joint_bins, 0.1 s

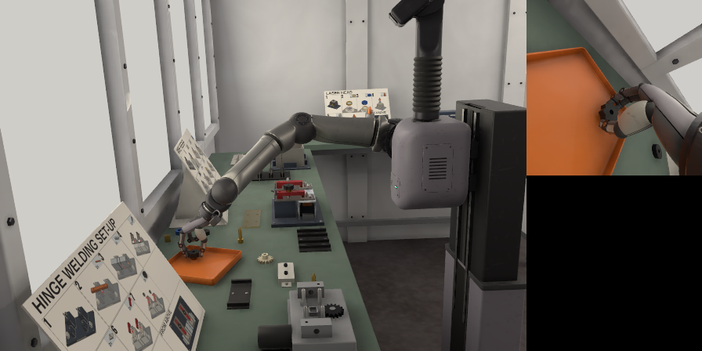R joints 102 7 44 62 -98 -44 80, 662 -36 872, 0 0 -100, 98 -22 0, 24, tips 12 21 104, 21 58 105, 4 57 105, -9 34 53. Torso joints 772. Base. Camera 427 1193 1403, 3 -97 -25, -100 -1 -5

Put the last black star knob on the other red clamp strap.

135 131 129 135 129 128 127 28 128 128 128 128 128 128 128 128 128 128 128 128 128 128 128 128
